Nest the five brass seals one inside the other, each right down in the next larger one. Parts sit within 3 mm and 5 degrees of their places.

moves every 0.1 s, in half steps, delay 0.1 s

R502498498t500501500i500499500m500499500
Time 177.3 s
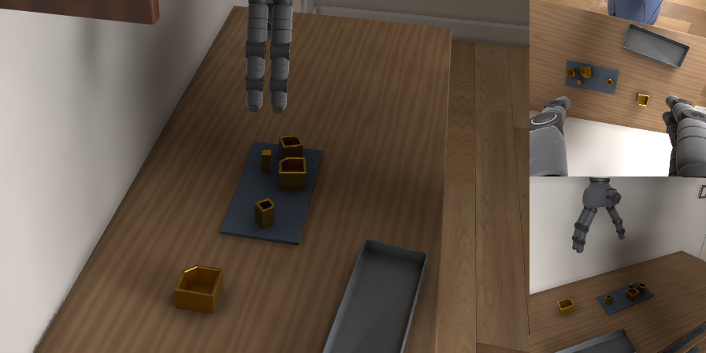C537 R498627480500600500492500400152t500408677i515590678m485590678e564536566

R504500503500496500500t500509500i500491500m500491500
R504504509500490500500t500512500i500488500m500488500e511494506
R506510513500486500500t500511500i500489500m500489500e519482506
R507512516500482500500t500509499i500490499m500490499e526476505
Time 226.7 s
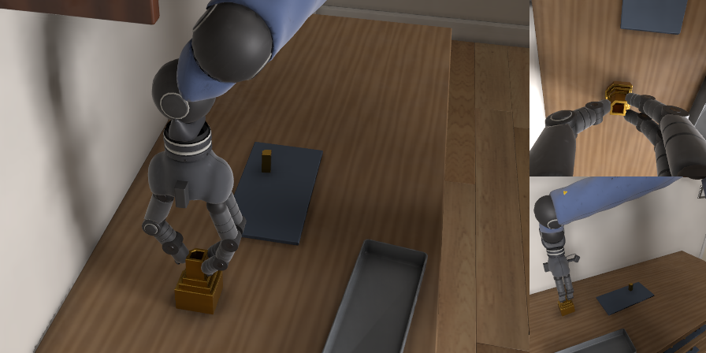C537 R472686448501600500598499482021t500478676i515522678m485521678e552563520

hold
hold
R500498498
hold
hold
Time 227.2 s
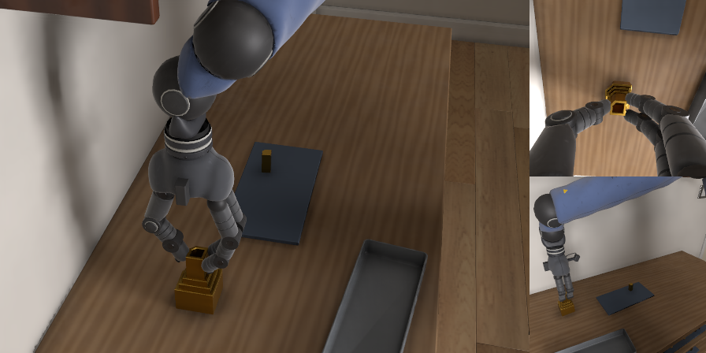C537 R472685448501600500598499482021t500478676i515522678m485521678e552563521

R502496498
R502496500
hold
R502498498
R502500498
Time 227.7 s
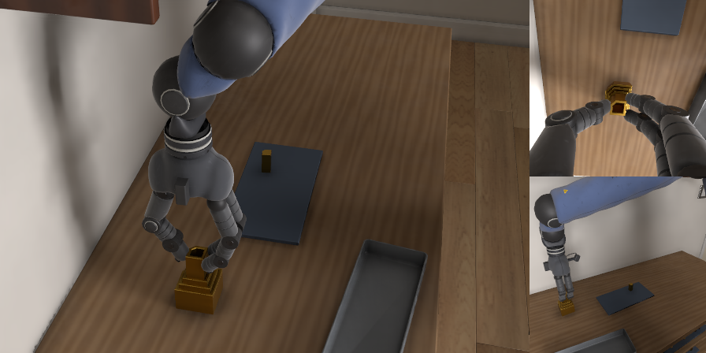C537 R472685449501600499598499482021t500478676i515522678m485521678e552563521

hold
R500500498
R500502498
R502504498
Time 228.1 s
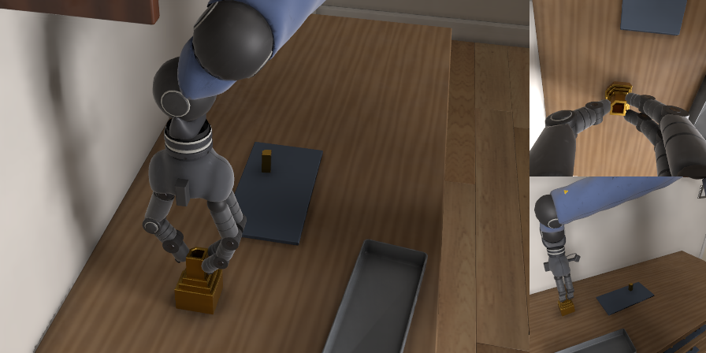C537 R472685449501600499598499482021t500478676i515522678m485521678e552563521

R502504498
R502504498
R502504498
R502502498
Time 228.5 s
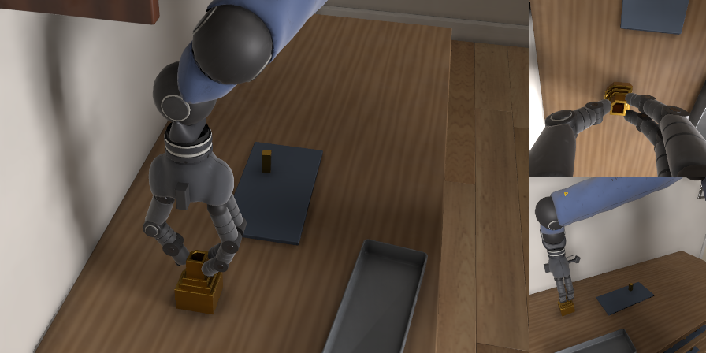C537 R472687449501600499598499482021t500478676i515522678m485521678e551564521

R502502498
R502504498
R502504498
R502502498
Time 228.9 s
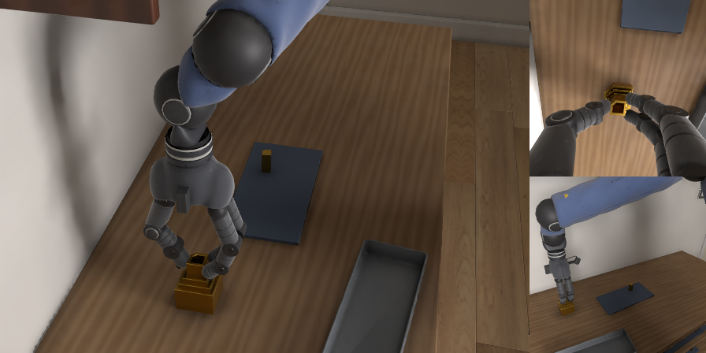C537 R472688449501600499598499482021t500478676i515522678m485521678e551564521

R502500498
hold
hold
Rt500510497
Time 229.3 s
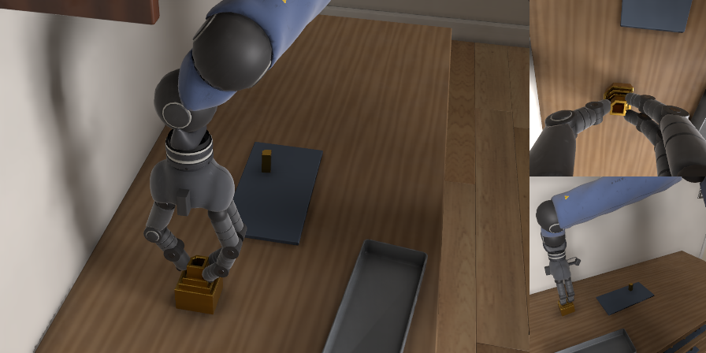C537 R472689449501600499598499482021t500478676i515522678m485521678e550565522

R502498498t500505499i500495499m500496499
Rt500499500i500501500m500501500
Rt500499500i500502500m500502500
Rt500498500i500503500m500503500
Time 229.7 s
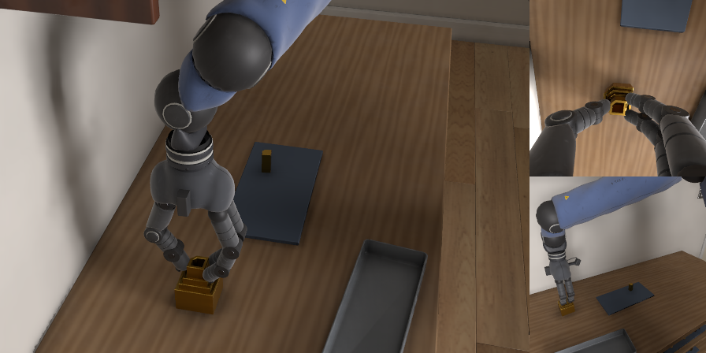C537 R472689449501600499598499482023t500477677i515523678m485522678e550565522

Rt500497500i500504500m500504500
Rt500494500i500505500m500505500
hold
Rm500503500
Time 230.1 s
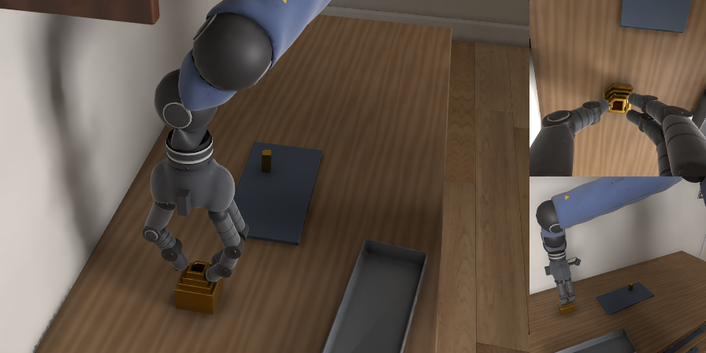C537 R472689449501600499598499482032t500473677i515527678m485526678e550565522

Rt500498500
Ri500501500
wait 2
R503482505t500502500i500499500
R508468514t500505498i500497499m500497499
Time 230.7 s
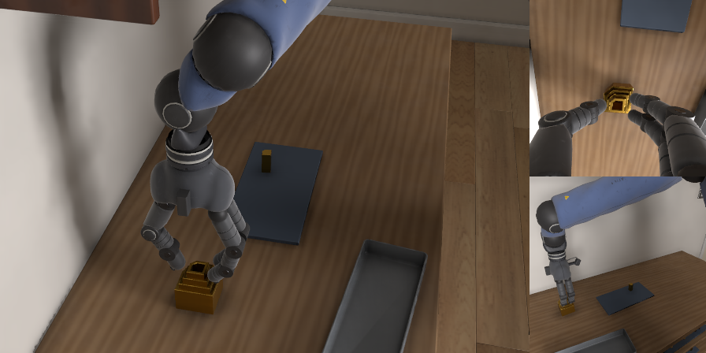C537 R473689449501600499598499482037t500470677i515529678m485529678e550565522

R513464529t500502500i500498500m500498500e511496526
R517472542t500504499i500497500m500497500e508508546
R518480556500498498500t500499501i500499501m500500501
R521484565
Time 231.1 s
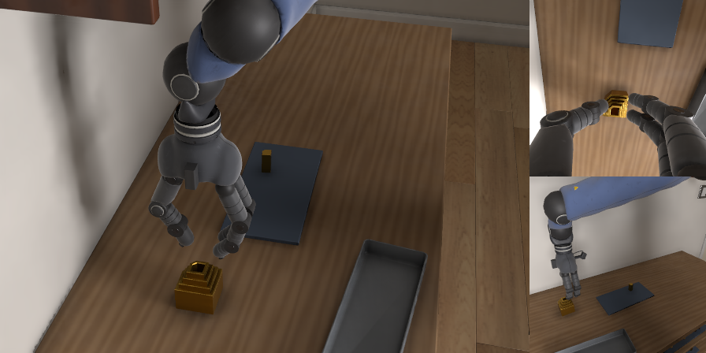C537 R475683456501600499598499482031t500473676i515526678m485526678e554564528

R526488570502496500500e523502561
R527490574502496500500t500499500e517520576
R528494580502496500500
R527496584500496500500
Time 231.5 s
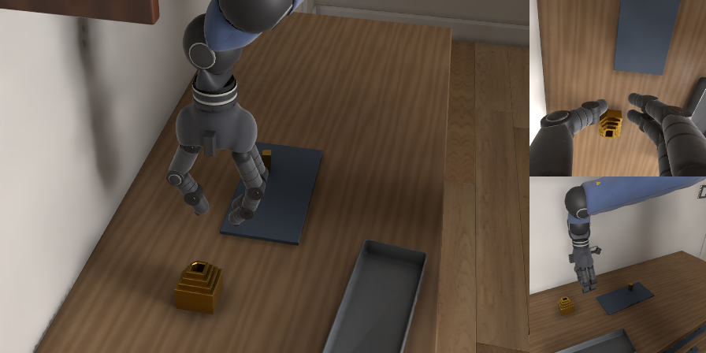C537 R480681472501600500599499485032t500472677i515526679m485527678e559564543

R529498585502496500500
R529500587502496498500
R529500587502494498500e540504558
R529502585
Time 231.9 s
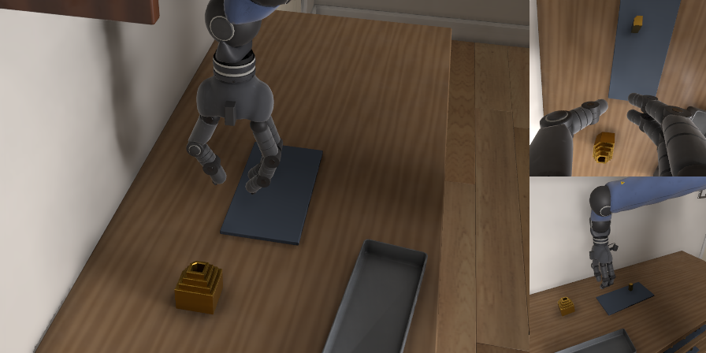C537 R486681491500600500599500488032t500472677i515526679m485527678e567566558

R528504580502496500500
R527504576502496500500e533524563
R526506572500496500500e526536568
R524508567500496500500
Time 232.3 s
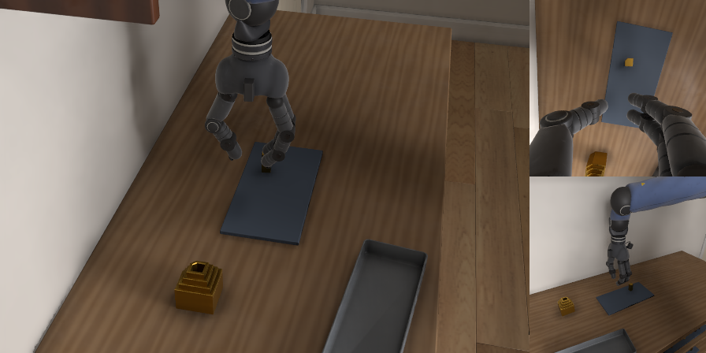C537 R492682509500600500600500491032t500472677i515526679m485527678e576568572

R521508561502496500500
R519508552
R515514541
R513520531
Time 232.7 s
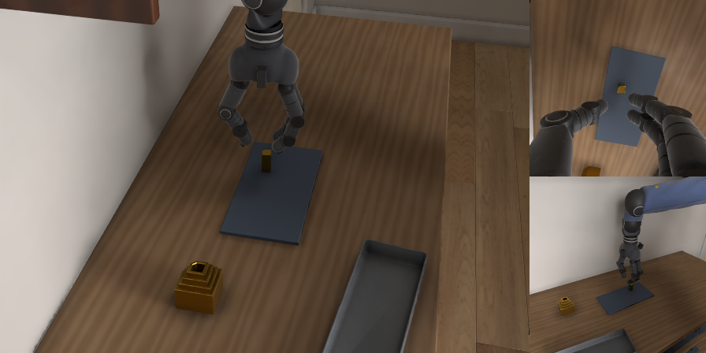C537 R496685521500600500600500493032t500472677i515526679m485527678e583573583

R507512516
R504502503
hold
hold
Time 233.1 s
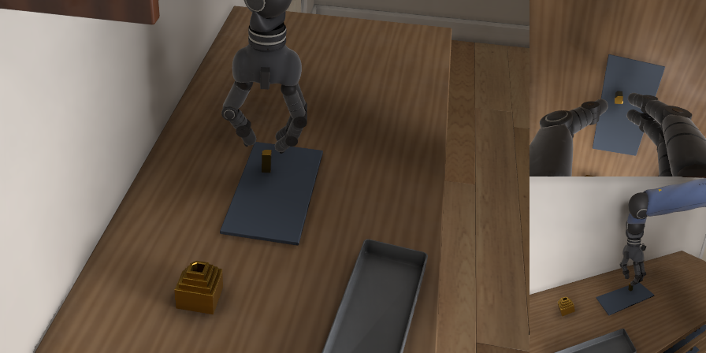C537 R497688524500600500600500493032t500472677i515526679m485527678e585575586

R502504498
R502510500
R500516500
R500518500500498500500
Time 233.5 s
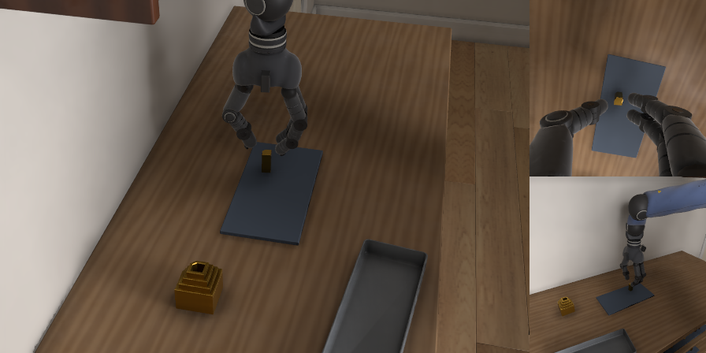C537 R497689525500600500600500493032t500472677i515526679m485527678e584576586

R500520500
R502518498
R502516498
R500512498
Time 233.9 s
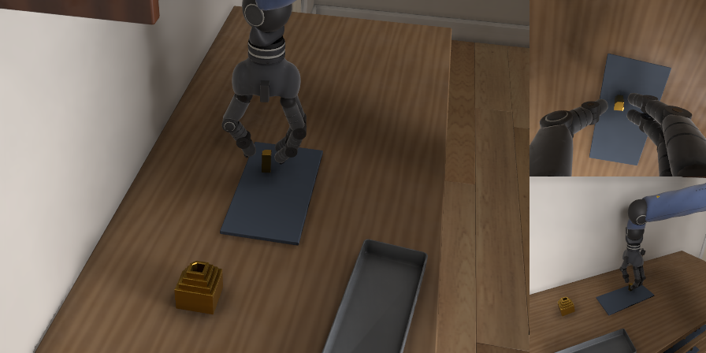C537 R497694525500600500600500494032t500472677i515526679m485527678e583578587

R500506498
hold
hold
Rt500504500i500494500m500495500
Rt500505500m500494500
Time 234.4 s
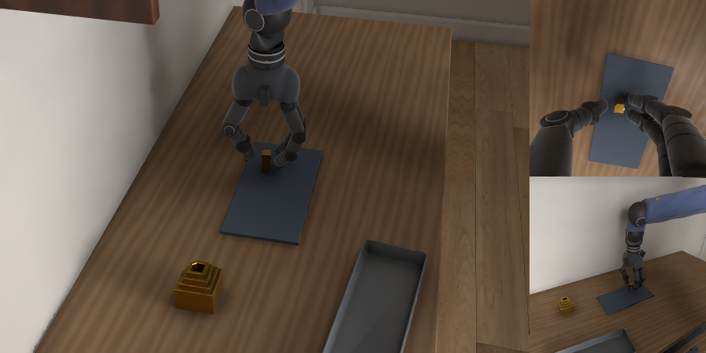C537 R496696525500600500600500494032t500472677i515526679m485527678e582579587

Rt500505500i500493500
Rt500505500i500493499m500494500
Rt500505500i500493500m500494500
Rt500505500i500494500m500494500
